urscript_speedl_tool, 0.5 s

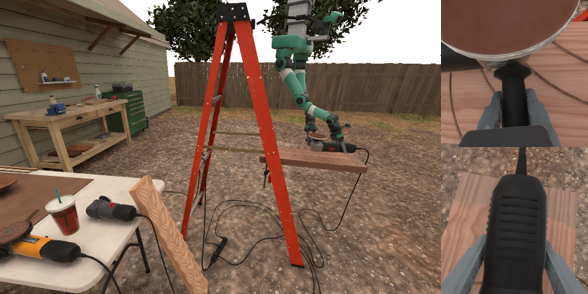R 856 486 1182, 49 87 -3, -10 2 -99, 64. L 680 481 1278, -4 86 -51, -99 2 10, 29. Base. Camera 1369, 0 37 93, 100 -1 0

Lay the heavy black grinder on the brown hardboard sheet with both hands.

speedl(in_tool([0.011, 0.000, -0.018, 0.00, 0.00, 0.00]), a=5) # right
rq_move(83) # right
speedl(in_tool([0.011, 0.000, -0.019, 0.00, 0.00, 0.00]), a=5) # left
rq_move(254) # left
set_base([0.000, 0.000, 0.000])
